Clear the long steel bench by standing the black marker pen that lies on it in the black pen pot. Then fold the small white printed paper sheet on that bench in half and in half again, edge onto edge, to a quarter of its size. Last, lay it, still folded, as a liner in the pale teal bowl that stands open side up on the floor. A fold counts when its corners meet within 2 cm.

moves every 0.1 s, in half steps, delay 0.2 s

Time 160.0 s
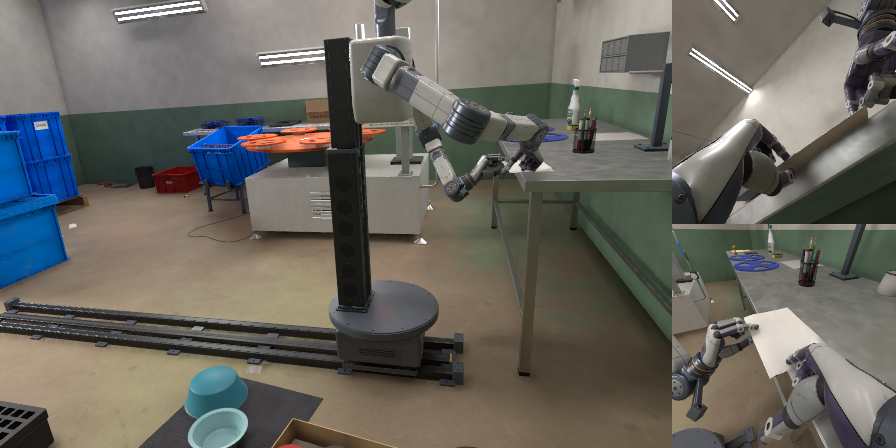C518 R649586629466583545583505555070t515488623i515601625m506544574r490540567l479539560e582533543 L658589669599500483500600500002t515467624i516443626m506457574r490460566l478461559e597564741

Lt500496500i501506499
Lt500496500i501506498
Lt500496500
Lt500494500
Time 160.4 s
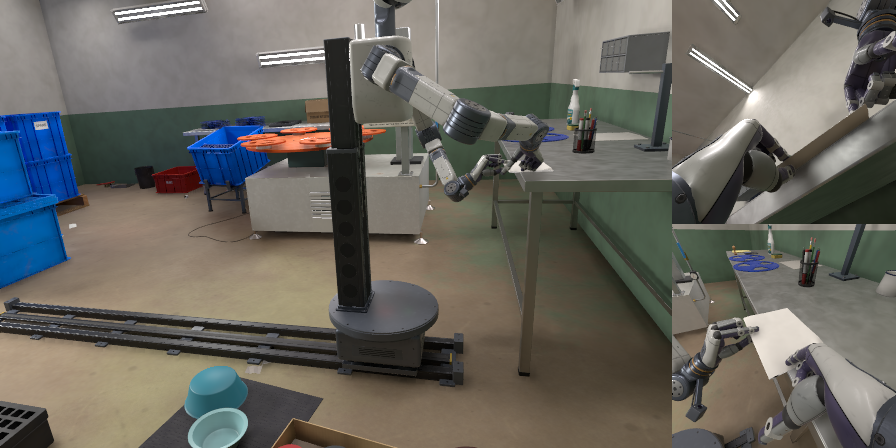C518 R649586629466583545583505555069t515488623i515600625m506544574r490540567l479539560e582533543 L658589669599500483500600500000t515463624i517448626m506457574r490460566l478461559e597564741

Lt500493500
Li500501500
Lt501492497i501506498m500500499
Lt501487495i502513496m500500497r500500497l501500498
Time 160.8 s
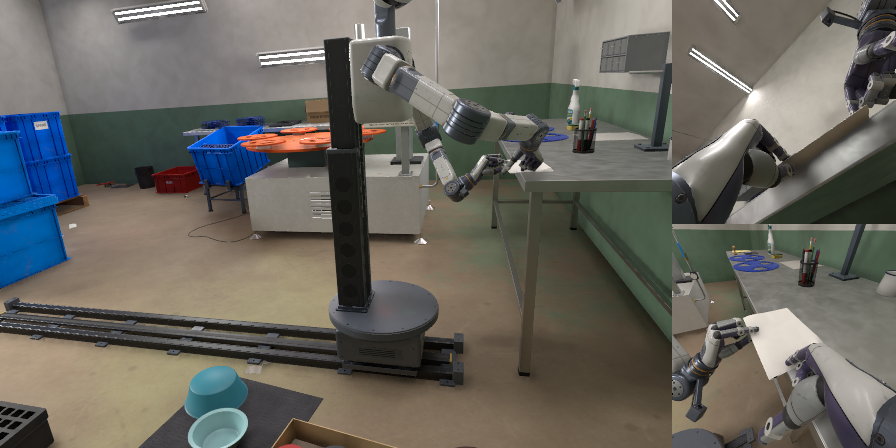C518 R649586629466583545583505555069t515488623i515600625m506544574r490540567l479539560e582533543 L658589669599500483500600500000t515461626i517448626m506457574r490460566l478461559e597564741

Lt502483493i503516494
Lm500500497r500500497l501500497
Lm500500497r500500497
Ri499492501 Lm500500497l501500498
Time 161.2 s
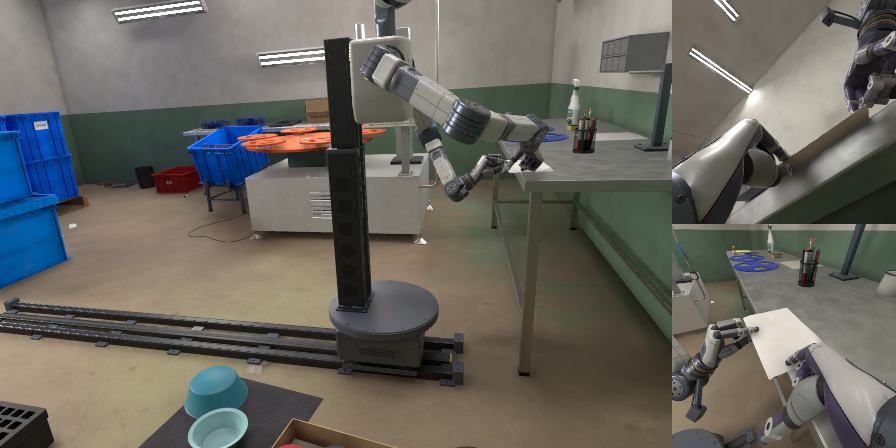C518 R649586629466583545583505555069t515488623i515600625m506544574r490540567l479539560e582533543 L658589669599500483500600500000t515461626i517449626m506456572r490460564l479461558e597564741

Lm500500497r500500497l500500498
Lm500500497r500500497l500500498
Lm500500497l500500498
Lm500500497r500499497l500499498
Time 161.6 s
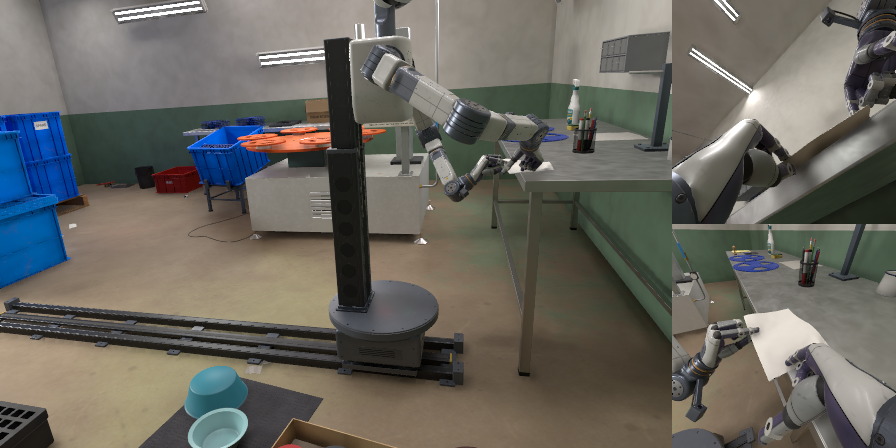C518 R649586629466583545583505555069t515488623i515599625m506544574r490540567l479539560e582533543 L658589669599500483500600500000t516462626i519449626m506456568r490460561l479460555e597564741

Lm500500497l500499498
L500500498502500500500m500499498
R496510498 L500500498510500499500m500499498r500499499l500499499
L500496498520500497500l500499499
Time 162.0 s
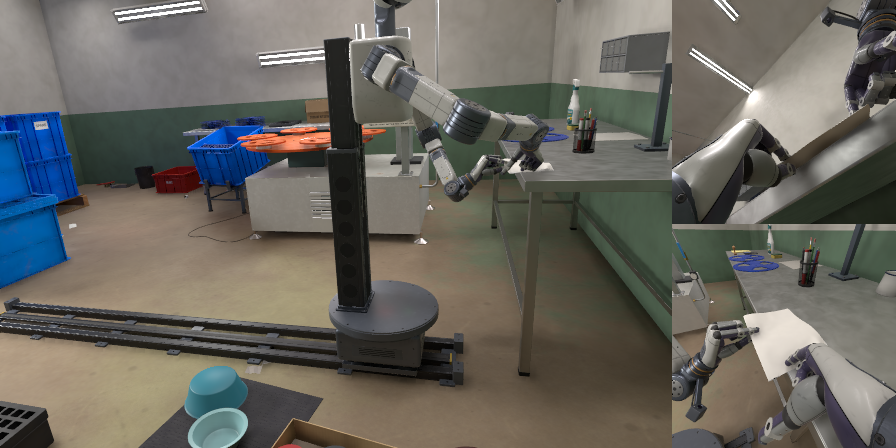C518 R649586629466583545584505555069t515488623i516599625m506544574r490540567l479539560e582533543 L658589669599500483500600500000t516462626i519449626m506456565r490459558l479460552e597564741

L500494500530500494500r500499499
L500492500536500492500r499499499
Ri498493501 L500492498543502490500
L500492496543502490500r500499499
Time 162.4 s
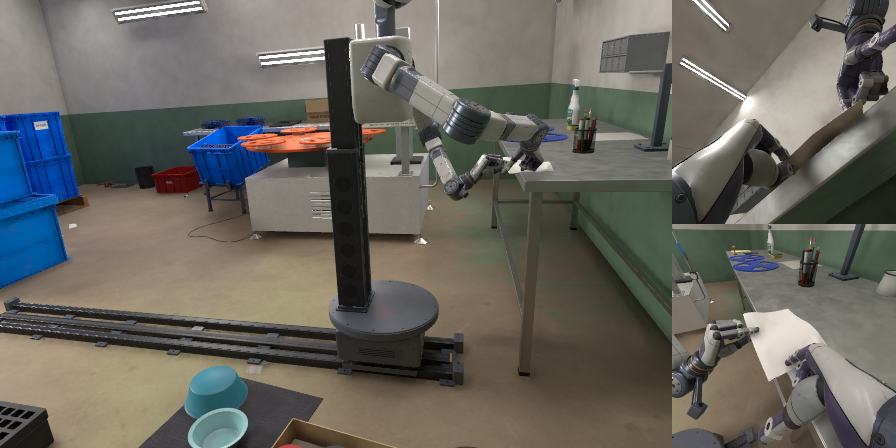C518 R649586629466583545584505555068t515488623i516598625m506544574r490540567l479539560e582533543 L658588668599500484502599512000t517462626i519449626m506455563r490458557l478459551e598563743

L500492496543500490500
L500492494543500490500r500499500
L500492494543500490500
L500492496542502492500
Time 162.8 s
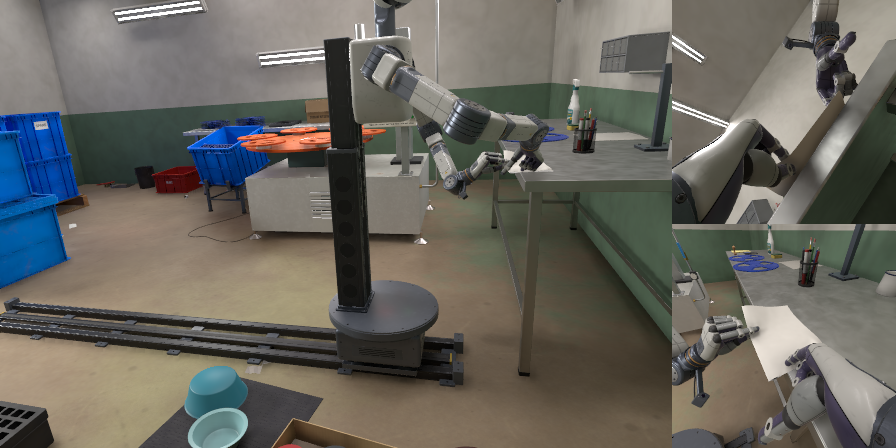C518 R649586629466583545584505555068t515488623i516598625m506544574r490540567l479539560e582533543 L658586668599498483509592539000t516462626i519449626m506455563r490458556l478458551e600558749

L498492494542502492500
L500494494543502490500
Ri497493501 L498494492543500490500
L500494494543500490500
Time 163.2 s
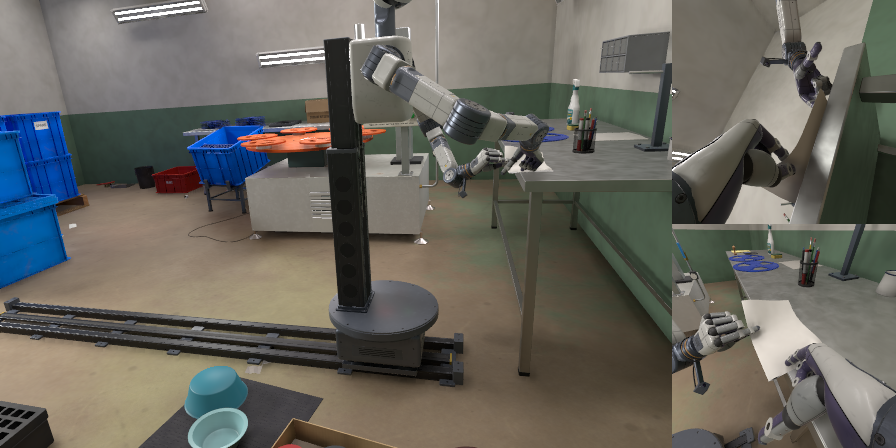C518 R649586629466583545584505555068t515488623i516598625m506544574r490540567l479539560e582533543 L657585667598497482514576563000t516461626i519449626m506455563r490457556l478458551e602553756

L498494492543500490500
L500494492543502490500
L500496492542500492500
L500496494542500492500
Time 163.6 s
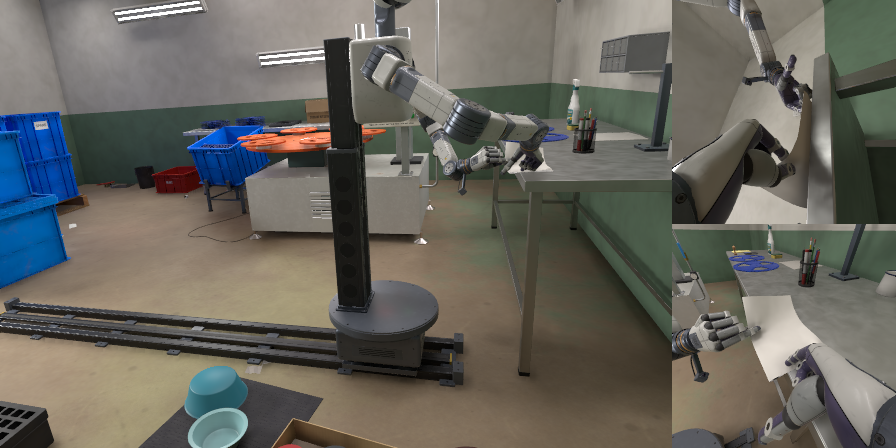C518 R649586629466583545583504555068t515488623i515598625m506544574r490540567l479539560e582533543 L657583665598495481518554582000t516461626i519449626m506455563r490457556l478458551e603548761

L498498492542500492500
L498498492543502490500
L498498492543502490500
L500496492540500492500e507480510
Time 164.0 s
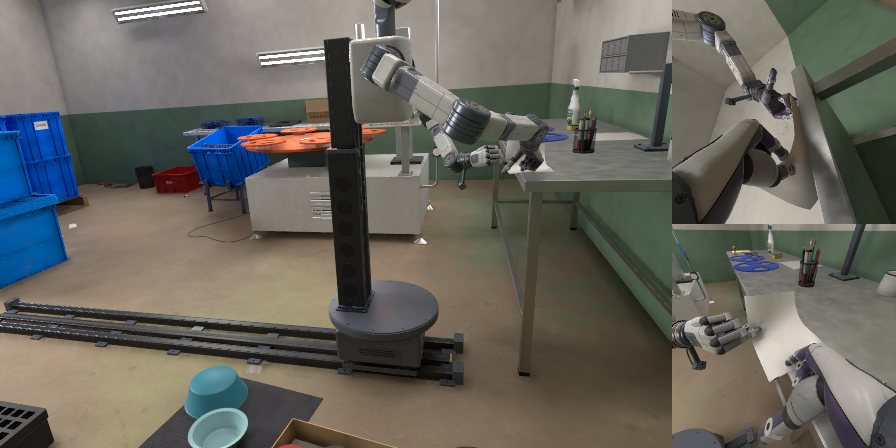C518 R649586629466583545583504555068t515488623i515598625m506544574r490540567l479539560e582533543 L657583664598495480520527594000t516461626i519449626m506455563r490457556l478458551e603544765

L500498492542500492500
L499498490542500492500
Ri498493501 L498500492543500490500
L498500492543500490500
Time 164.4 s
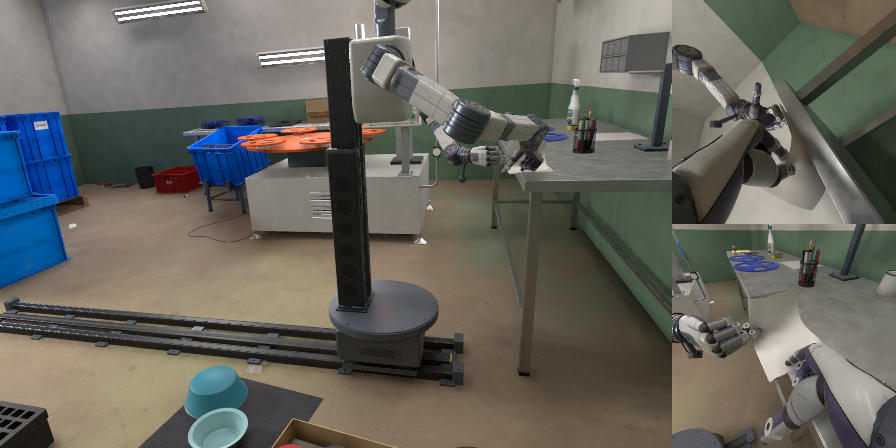C518 R649586629466583545583505555068t515488623i515598625m506544574r490540567l479539560e582533543 L657582662598495479521498598000t516461625i519449626m506455563r490457556l478458551e604540767

L500502492543502490500
L498500492542502492500
L498502492542500492500
L500502492543500490500
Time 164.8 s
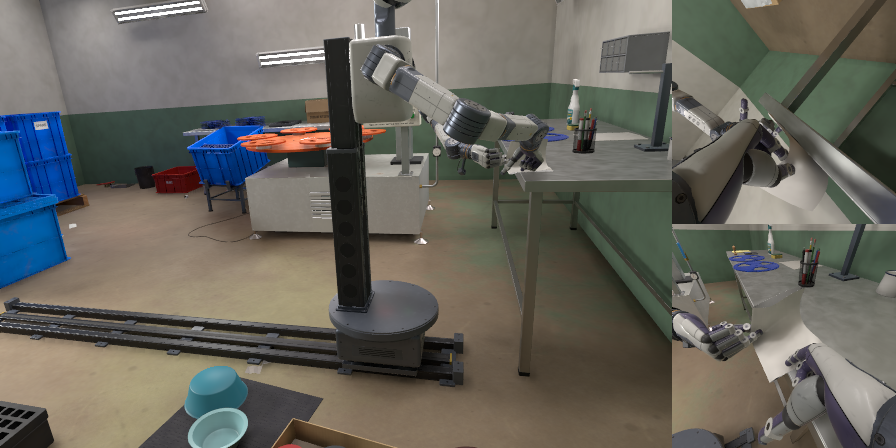C518 R649586629466583545583504555068t515488623i515598625m506544574r490540567l479539560e582533543 L656582661597495477520469593000t516461625i519449626m506455563r490457556l478458551e605539767

L500504492545500490500e537488480
L500502492545500490500e539488476
L498504492545500490500e539492472
L498504494543500490500
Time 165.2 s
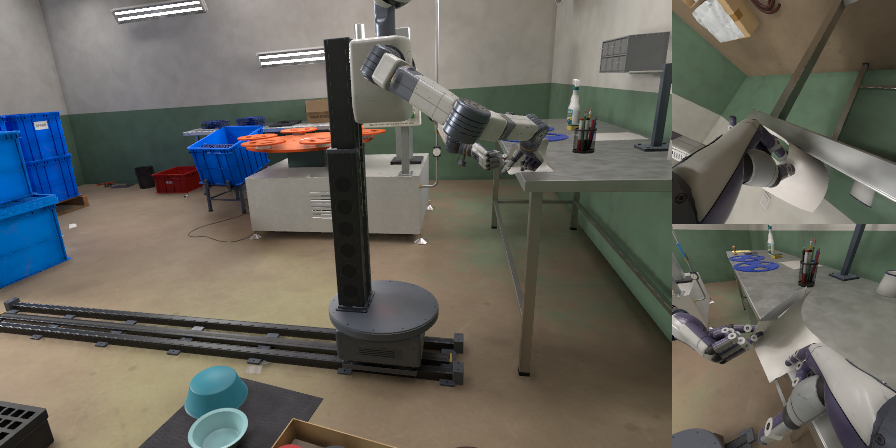C518 R649586629466583545583504555068t515488623i515598625m506544574r490540567l479539560e582533543 L656582659597496475518443580000t515461625i519449626m506455563r490457556l478458551e610537765

L498506494542500492500
Ri499493501 L500506494542498492500
L500506492542498492500
L500506494543500490500
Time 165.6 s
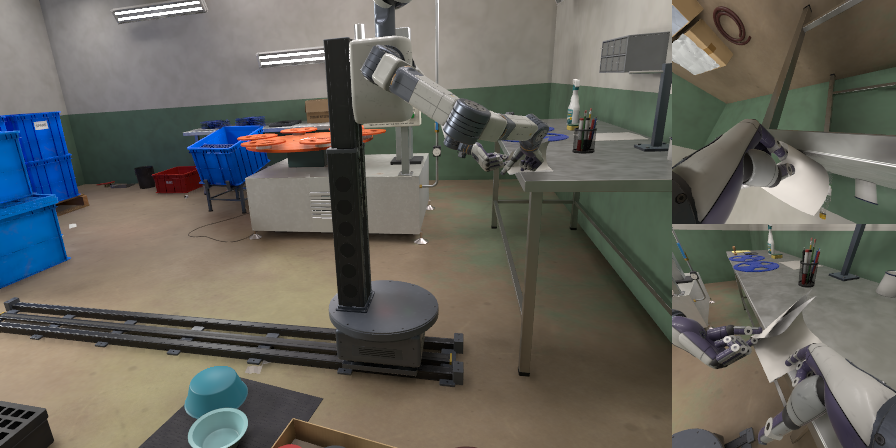C518 R649586629466583545583504555068t515488623i515598625m506544574r490540567l479539560e582533543 L655583658597497474513421560000t515461625i519449626m506455563r490457556l478458551e617536759

L500506494543500490500
L500508496543500490500
L500508496543498490500
L500510496540498492500
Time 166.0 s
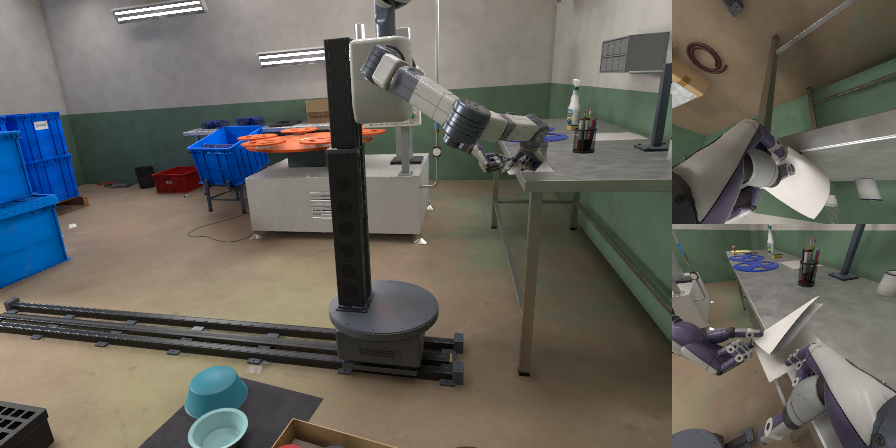C518 R649586629466583545583505555068t515488623i516598625m506544574r490540567l479539560e582533543 L655584657596498473508407535000t515461625i519449626m506455563r490457556l478458551e622537752

Ri498493501 L500506496532498494500e520504459
L500504498524500495500
hold
hold
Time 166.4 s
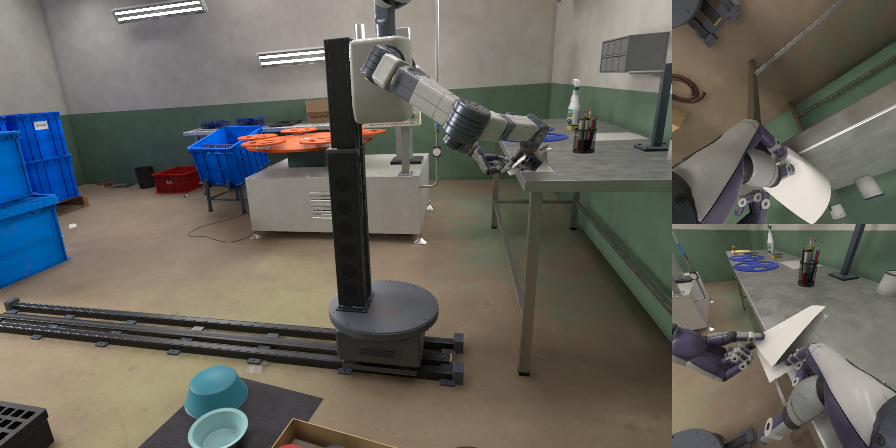C518 R649586629466583545583505555068t515488623i516598625m506544574r490540567l479539560e582533543 L655586656596499473502400510000t515461625i519449626m506455563r490457556l478458551e626539743

hold
hold
hold
hold
Ri497493501
hold
hold
hold
hold
hold
hold
hold
hold
hold
hold
hold
hold
hold
hold
hold
hold
Ri498493501
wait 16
Ri499493501
hold
hold
R496504496
R496496492
R495488480
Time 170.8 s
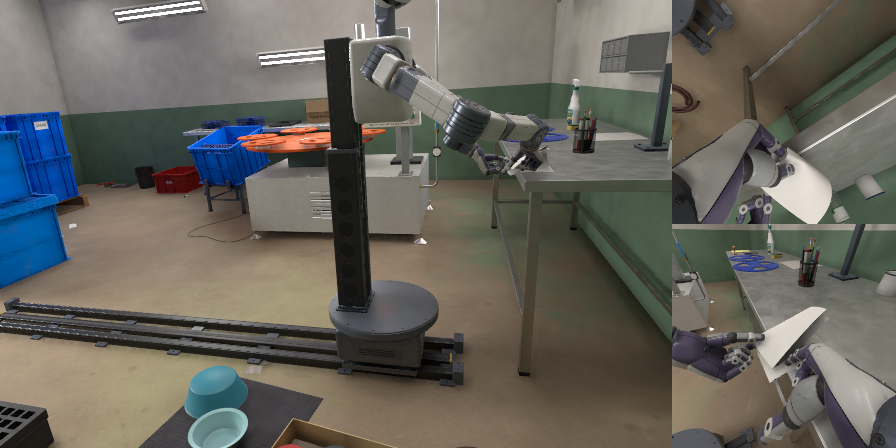C518 R649586629466583545583505555068t515488623i516598625m506544574r490540567l479539560e582533543 L655586656596500473501400504000t515461625i519449626m506455563r490457556l478458551e627539741

R496480468498502504500e489478477
R500462466496512502500i500505500
R505446472494522502500i501512498
R509434482490532499500i501512497
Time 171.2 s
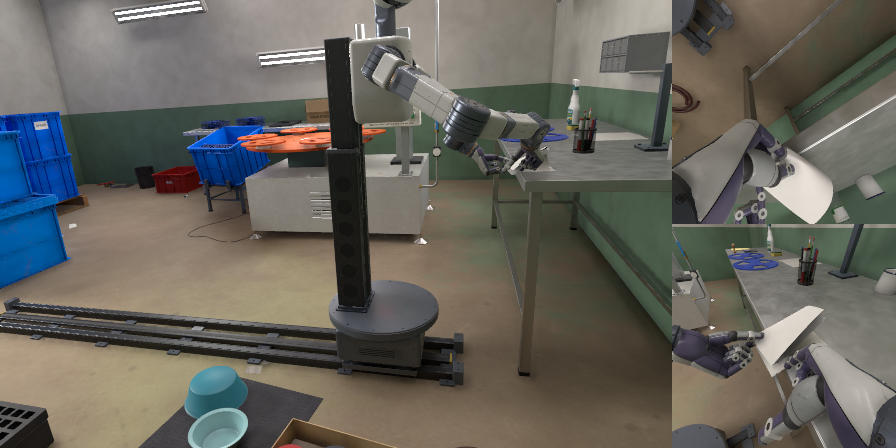C518 R648584625465582544584507555065t515488623i514592626m506544574r490540567l479539560e581531541 L655586656596500473501400504000t515461625i519449626m506455563r490457556l478458551e627539741

R513428489490538499500
R516424493490540499500
R516426495490540499500
R518438507488540499500
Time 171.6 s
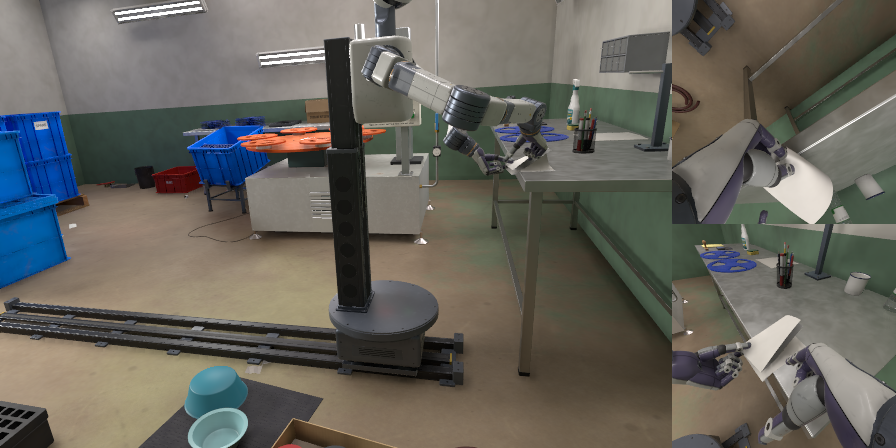C518 R650572621473585546592509537070t515488623i515601625m506544574r490540567l479539560e579522535 L655586656596500473501400504000t515461625i519449626m506455563r490457556l478458551e627539741

R517454521488540501500
R518478543490538501500
R521494557490540501500e558504549
R523504567488540501500e569506566
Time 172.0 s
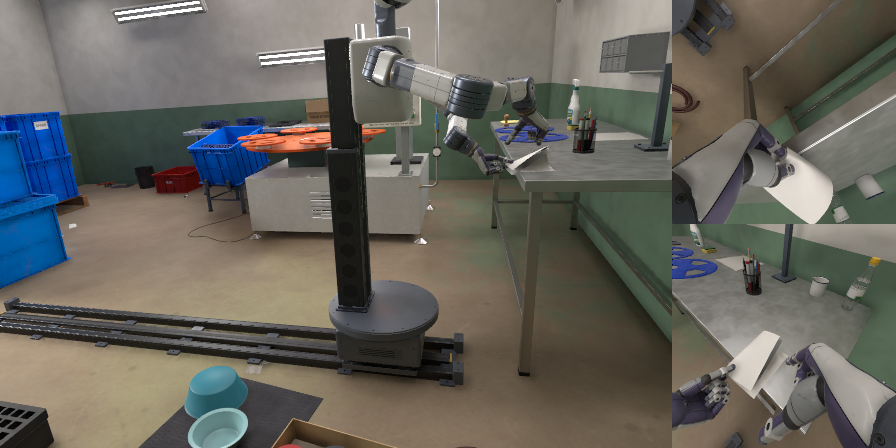C518 R654560622486588544599511510070t515488623i515601625m506544574r490540567l479539560e582516535 L655586656596500473501400504000t515461625i519449626m506455563r490457556l478458551e627539741

R523502569488540501500e572506576
R521504569488540501500e570508584
R521504567488540501500
R521504567488540501500
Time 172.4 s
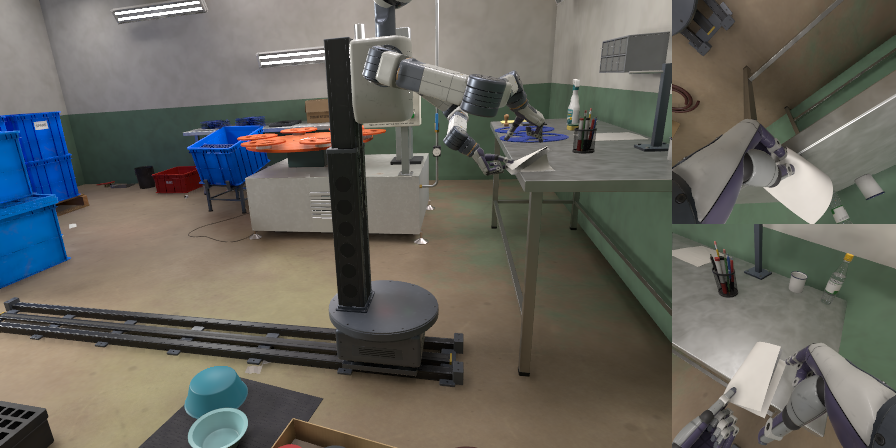C518 R658560634496592540598511483070t515488623i515601625m506544574r490540567l479539560e594517546 L655586656596500473501400504000t515461625i519449626m506455563r490457556l478458551e627539741

R521506569488540503500
R521504569488540501500
R521504567488538501500e544496612
R519504559490534501500e535490600
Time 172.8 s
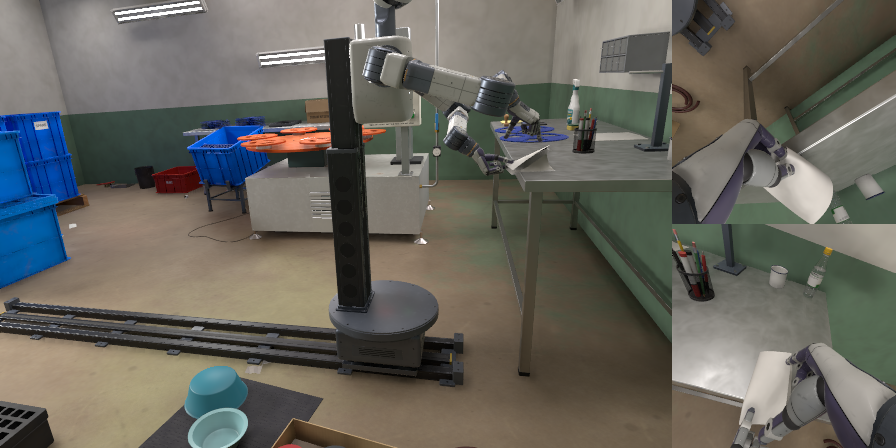C518 R663560647505594533589510457070t515488623i515601625m506544574r490540567l479539560e606519565 L655586656596500473501400504000t515461625i519449626m506455563r490457556l478458551e627539741

R514504547492528502500e526482581
R509502526e516486549
R503500510498506500500e507490518
hold
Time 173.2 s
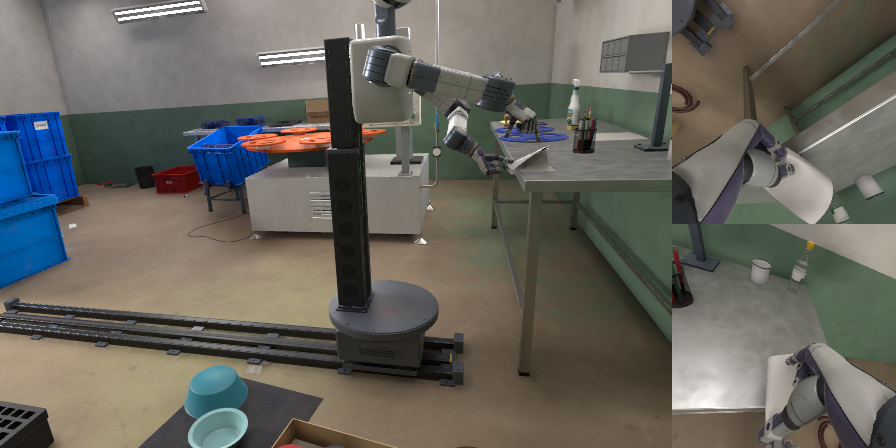C518 R667561658510596524577508436070t515488623i515601625m506544574r490540567l479539560e613517584 L655586656596500473501400504000t515461625i519449626m506455563r490457556l478458551e627539741

hold
hold
R500500500
hold
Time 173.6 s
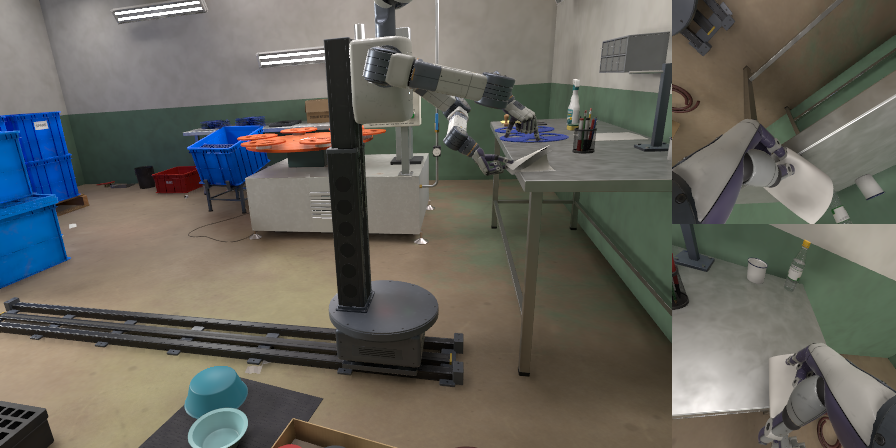C518 R667561659511597523575507434070t515488623i515601625m506544574r490540567l479539560e614516586 L655586656596500473501400504000t515461625i519449626m506455563r490457556l478458551e627539741

hold
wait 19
R500516502
R502534504
R502554504
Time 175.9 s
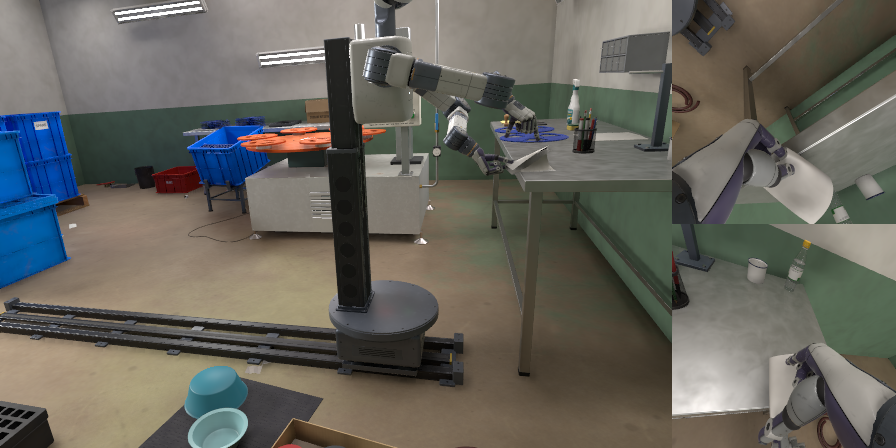C518 R667561659511597523575507434070t515488623i515601625m506544574r490540567l479539560e614516586 L655586656596500473501400504000t515461625i519449626m506455563r490457556l478458551e627539741

R502562504
R502564498
R500556492
R501550488e492518496
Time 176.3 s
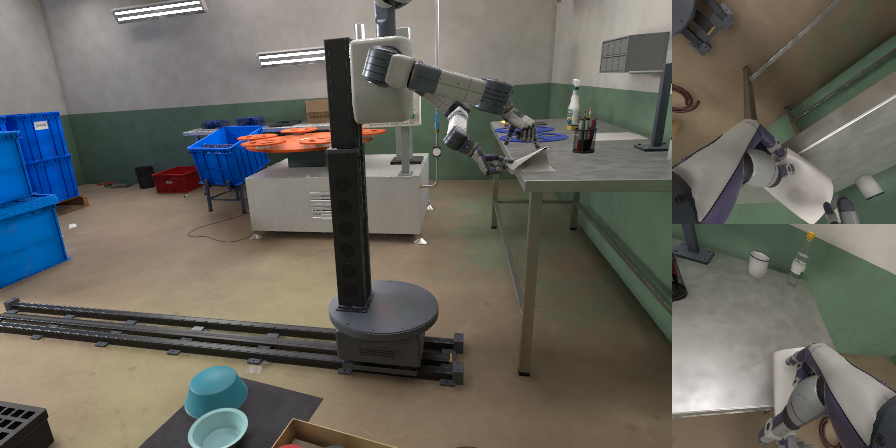C518 R667570660511597523575507434070t515488623i515601625m506544574r490540567l479539560e613521588 L655586656596500473501400504000t515461625i519449626m506455563r490457556l478458551e627539741

R501548488e492514494
R502542494
R502538496
R500528498i500505498
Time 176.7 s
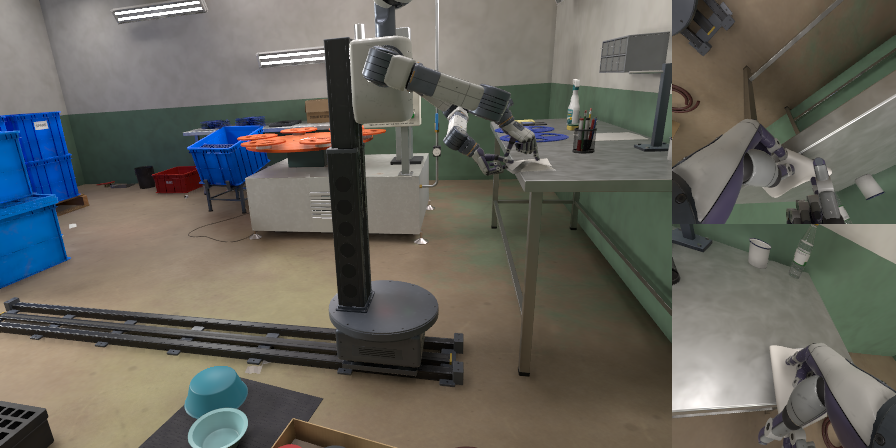C518 R668580658511597523575507434070t515488623i515601625m506544574r490540567l479539560e611525587 L655586656596500473501400504000t515461625i519449626m506455563r490457556l478458551e627539741

R500520498i500506498
R500514498i500507498
Ri500507497
R502512498
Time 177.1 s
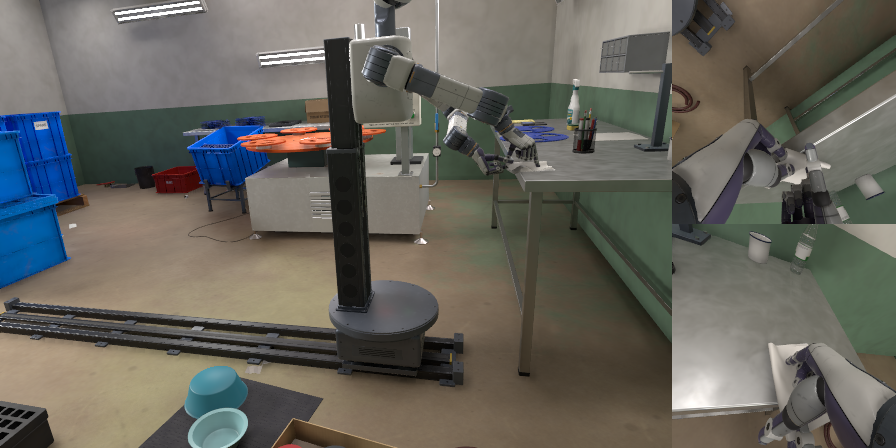C518 R668585658512597523575506434070t515488623i516602625m506544574r490540567l479539560e610528587 L655586656596500473501400504000t515461625i519449626m506455563r490457556l478458551e627539741

Ri499505498 L502502500
hold
Ri499504499
hold
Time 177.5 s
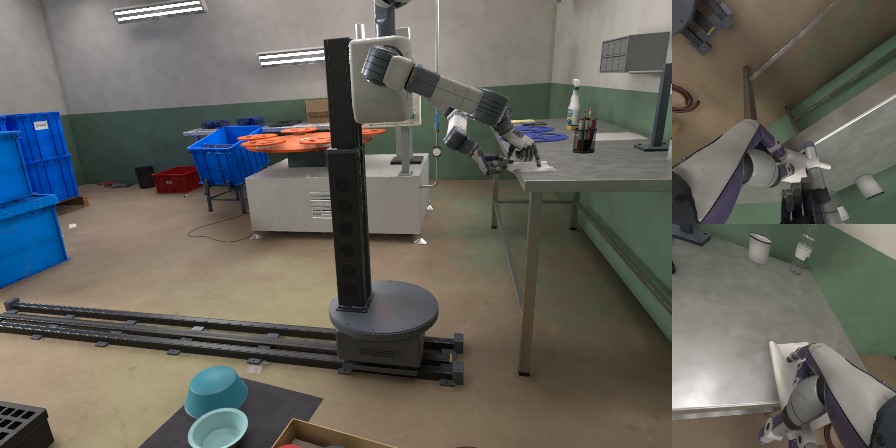C518 R668586658512597523575506434072t515488623i516606623m506544574r490540567l479539560e610528588 L655586656596500473501400504000t515461625i519448626m506455563r490457556l478458551e627539741

hold
Ri499503499
L500502498500498500500
Ri499502499 L498500496500494500500
L498500492500490500500
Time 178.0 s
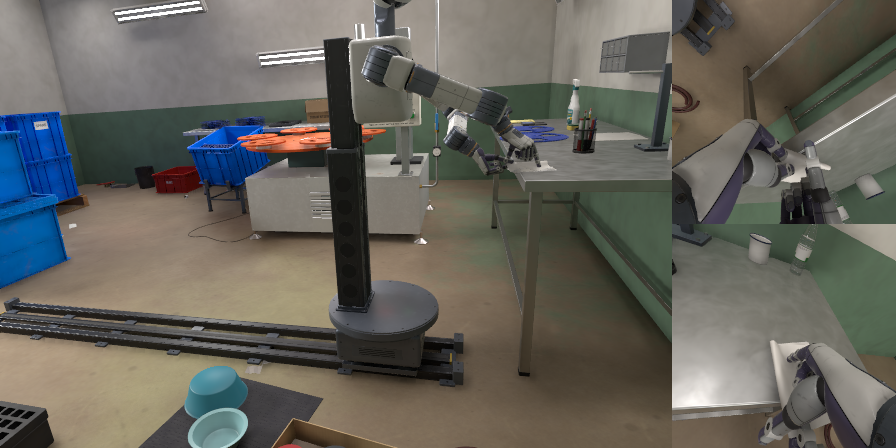C518 R668586658513597523575505434073t515488623i515607623m506544574r490540567l479539560e610528588 L655586656596500473501400504000t515461625i519448626m506455563r490457556l478458551e627539741

L497500488500488500500
L497500486500488500500
Ri500501499 L497500490500488502500
L496500494
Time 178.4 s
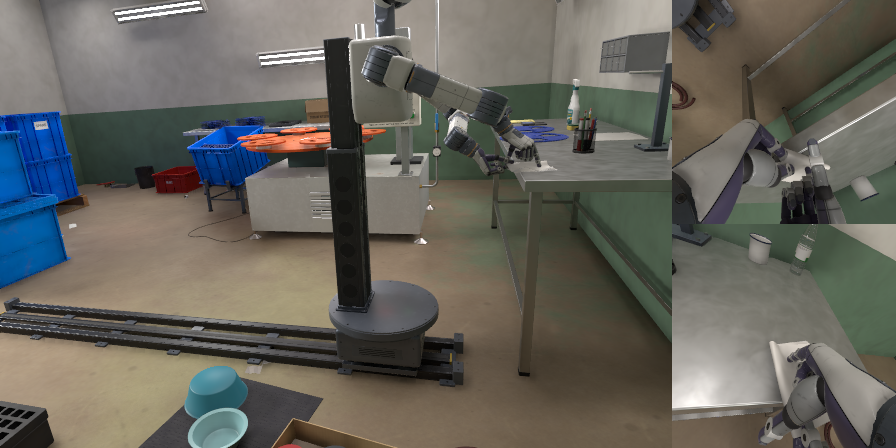C518 R668586658513597522575505434073t515488623i515607623m506544574r490540567l479539560e610528588 L655586654598499479500400504000t515461625i519448626m506455563r490457556l478458551e627541738

Ri500500499 L498500498500496500500
Ri500499500
Ri500497501
Ri499494502
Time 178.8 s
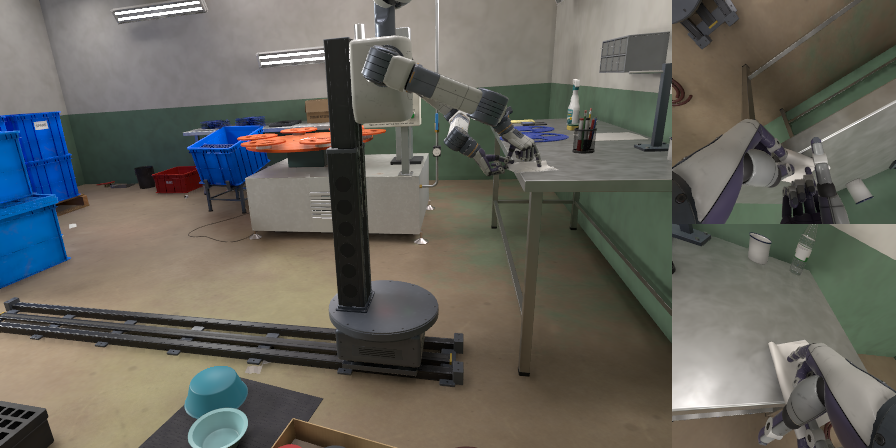C518 R668586658513597522575506434073t515488623i515607622m506544574r490540567l479539560e610528588 L655586654599500484500400504000t515461625i519448626m506455563r490457556l478458551e627543735

Ri499492503
Ri499490503
Ri500488503
Ri500488503
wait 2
Ri499490502
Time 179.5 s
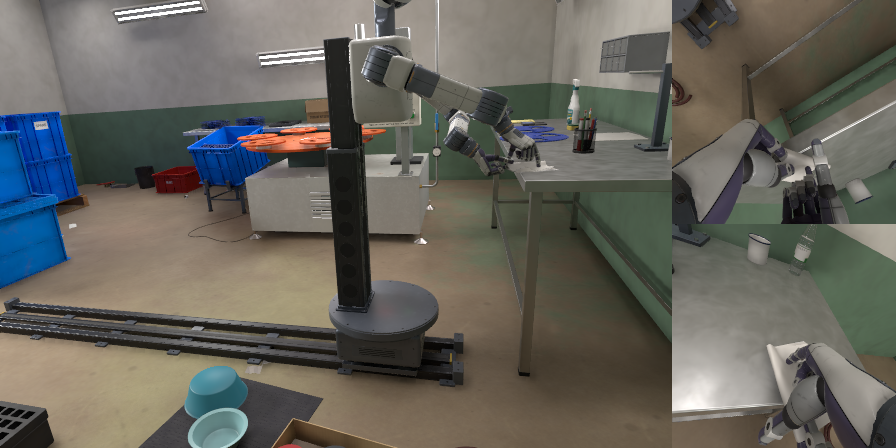C518 R668586657513597522575505434070t515488623i516601625m506544574r490540567l479539560e610528588 L654586654599500484500400504000t515461625i519449626m506455563r490457556l478458551e627543734

hold
hold
Ri499491502
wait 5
Lt502485495i500512495m500500501
Lt501494497i499504498m500501505r500502503l501502502
Lt501504499i498494500m500500506r500501505l500501505
Lt501508499i497490499m500502508r500502506l500502505
Lt501508500i497489500m500500507l500501504
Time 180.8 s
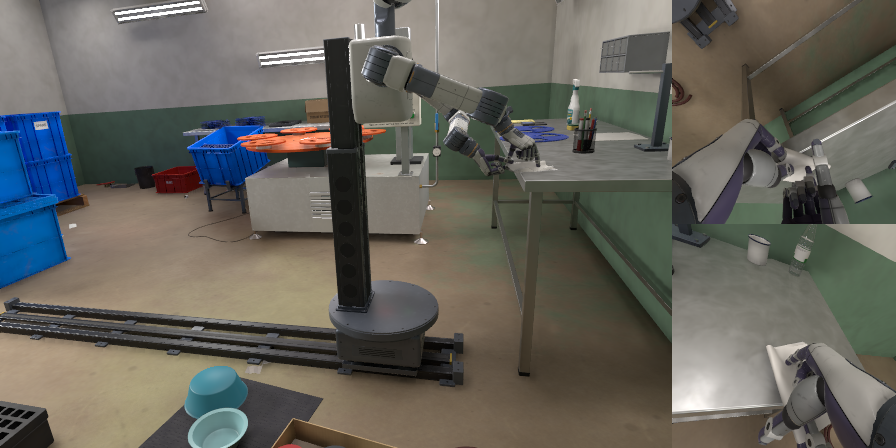C518 R668586657513597522575505434069t515488623i515600625m506544574r490540567l479539560e610528588 L654586654599499484500400504000t514461625i518448626m506456566r490458557l478460552e627543734

Li497491499r500500502l500500502
Lt500502500i498494500m500500502r500500502l501500502
Lm500500501r500500502
Lr500500502l501500502
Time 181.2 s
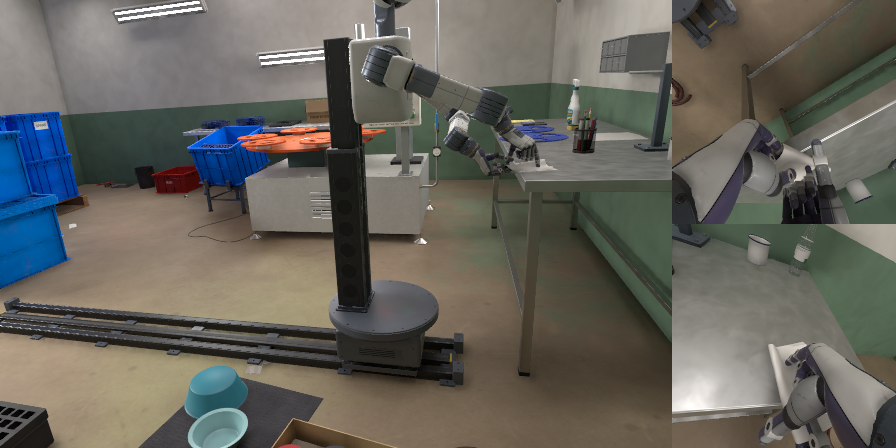C518 R668586657513597522575505434069t515488623i515599625m506544574r490540567l479539560e610528588 L654585654599499484500400504006t515468624i515438625m506456574r490459562l478461557e627543734

Lr500500502
L500502500
Li499500500
L494502500i499500501r500501501
L486502501i499501501
L474502503
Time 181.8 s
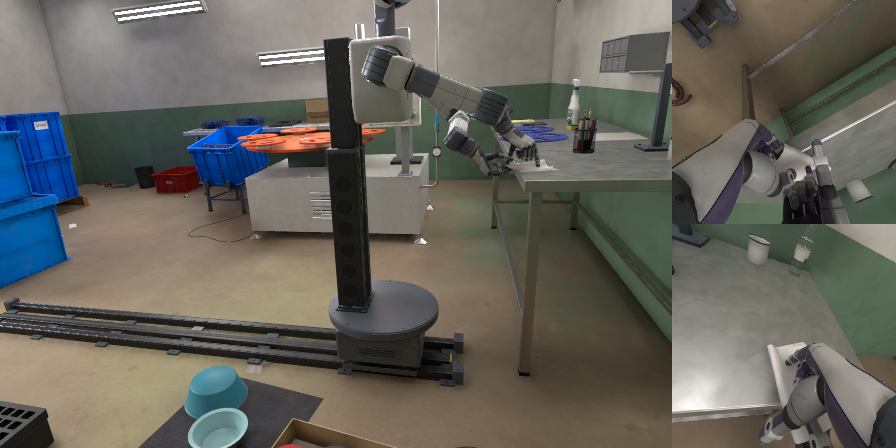C518 R668586657513597522575505434069t515488623i515599625m506544574r490540567l479539560e610528588 L654586654599499484500400504007t515468624i515436625m507456574r490459565l479461559e627543734

L466504504i500502500
L464506504
L470506502
L480506503
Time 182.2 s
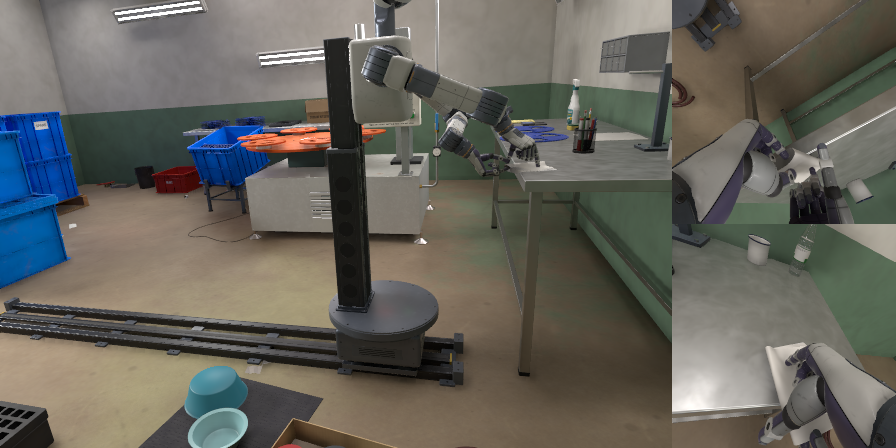C518 R668586657513597522575505434069t515488623i515599625m506544574r490540567l479539560e610528588 L648586654599500483500400504007t515468624i515437626m507456574r490460566l479461559e626545734

hold
hold
hold
hold
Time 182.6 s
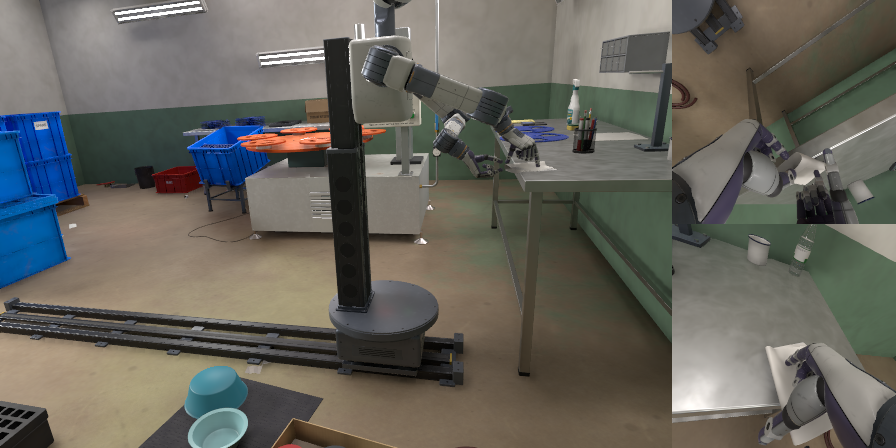C518 R668586657513597522575505434069t515488623i515599625m506544574r490540567l479539560e610528588 L645587654599499484500400504006t515468624i515438626m507456574r490460566l479461559e624547734

hold
hold
L504500500
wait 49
L500502498496498502500t500508500i500492499
L500504498490498501500t500518500i500482499
R498510502 L500504496482498501500i500483500
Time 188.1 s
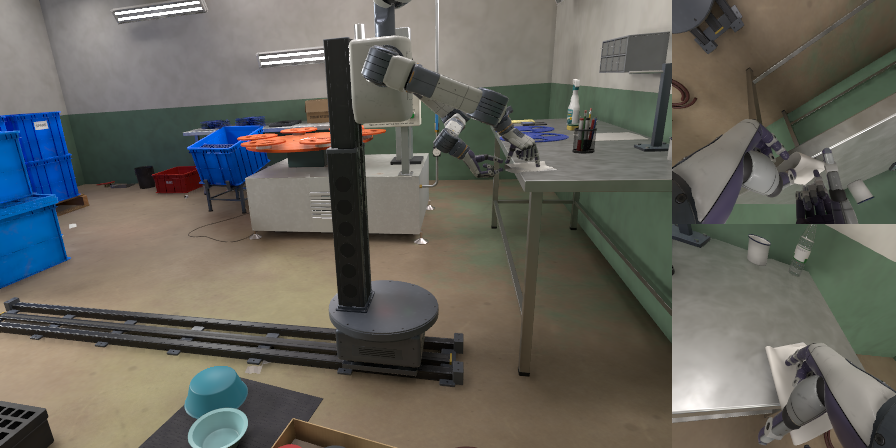C518 R668586657513597522575505434069t515488623i515599625m506544574r490540567l479539560e610528588 L645587654599499484500400504006t515468624i515438626m507456574r490460566l479461559e624546734

R498508502 L502504494476498501500
R498506502 L500504494474496503500
L498506494474496503500
R498506500 L498506494472496503500
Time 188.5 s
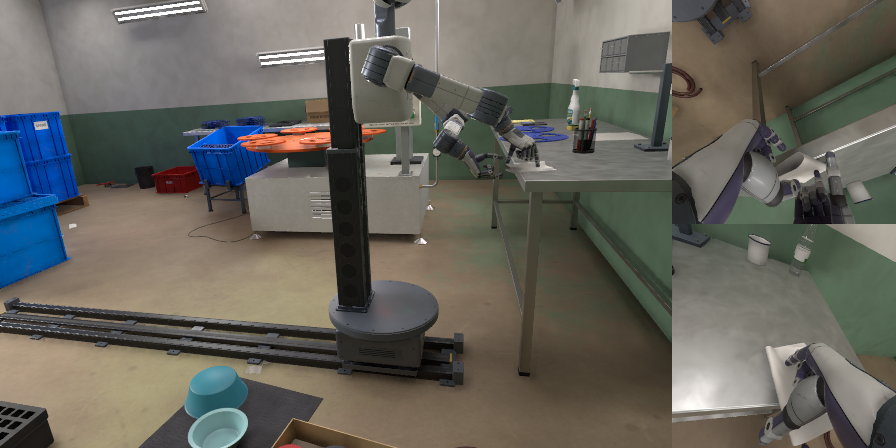C518 R668585657513597522575505434068t515488623i515598626m506544574r490540567l479539560e610528588 L645587654599498485501401515032t515485624i515421625m506456574r490460566l479461559e623547735

L500506494472496501500
R498506502 L500506494472496503500
Ri500496501 L500506494474496503500
L500504494474496503500e494502510
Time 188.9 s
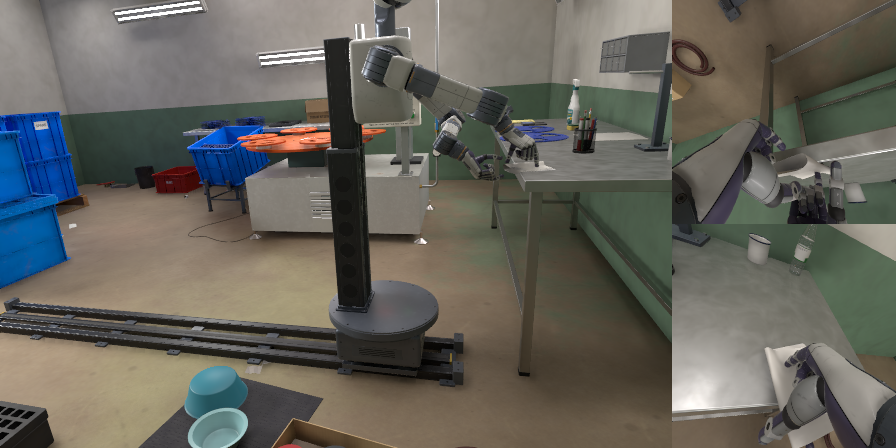C518 R668585657512597522575506434067t515488623i515596626m506544574r490540567l479539560e610527587 L645588653599498489501406533033t515486624i515420626m506456574r490460566l479461559e621548738

L498504494474496501500
Ri500497500 L504504494478498501500
Ri500498500 L512504495482498501500
Ri500499500 L524502497488498501500
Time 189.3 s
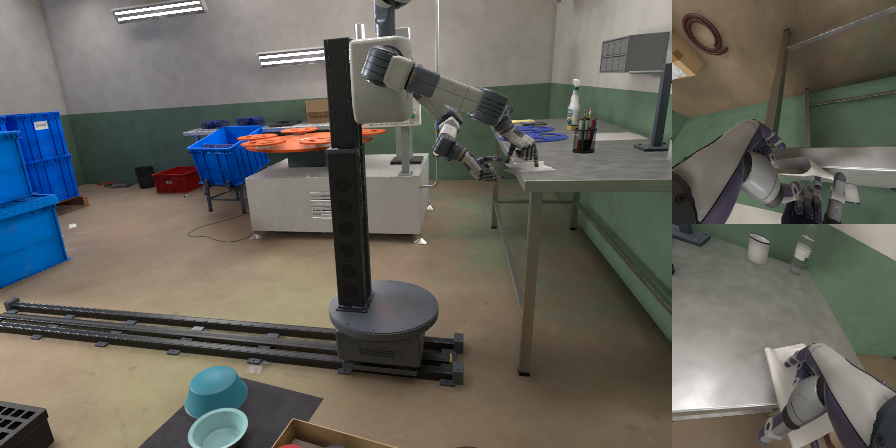C518 R668585658512597523575506434067t515488623i515596626m506544574r490540567l479539560e610528587 L644589651600497492501413549033t515486624i515420626m506456574r490460566l479461559e619549740

L532502498
L538502498
R500506500 L538500500
L532500500
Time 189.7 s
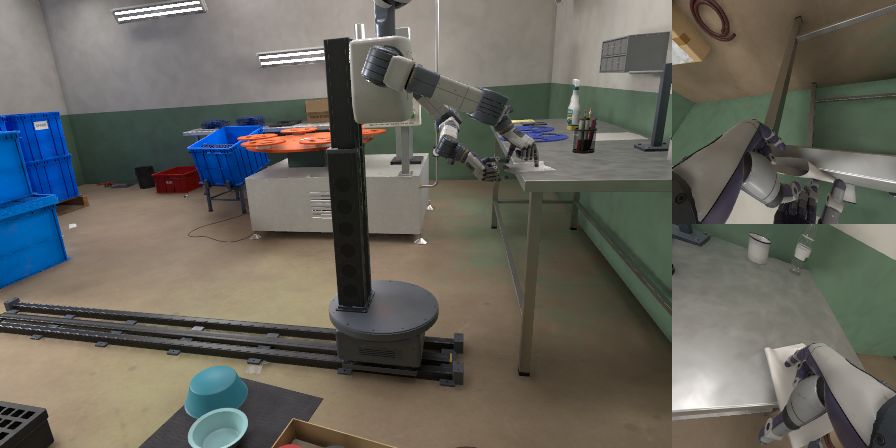C518 R668585658512597523575506434067t515488623i515596626m506544574r490540567l479539560e610528587 L648589651600497494501418557033t515486624i515420626m506456574r490460566l479461559e618549741

L524500499
hold
Ri500499500
hold
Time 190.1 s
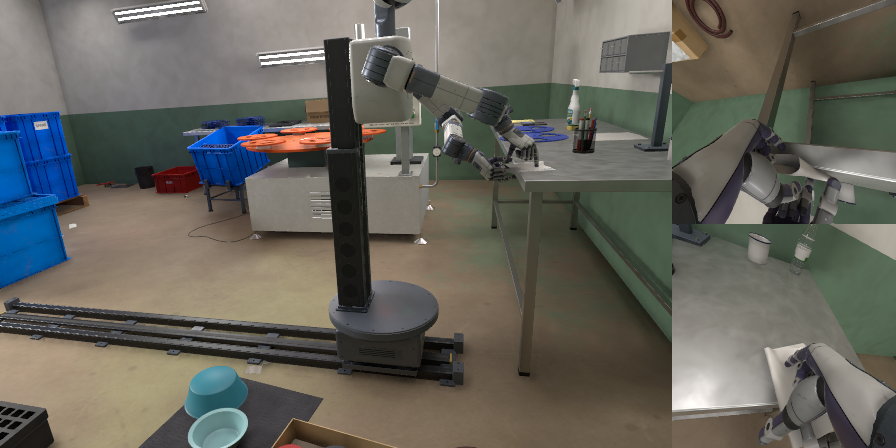C518 R668585658512597523575506434067t515488623i515596626m506544574r490540567l479539560e610528587 L654589651600497494501418557033t515486624i515420626m506456574r490460566l479461559e620547742

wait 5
Ri500498501
hold
hold
hold
Ri500499500
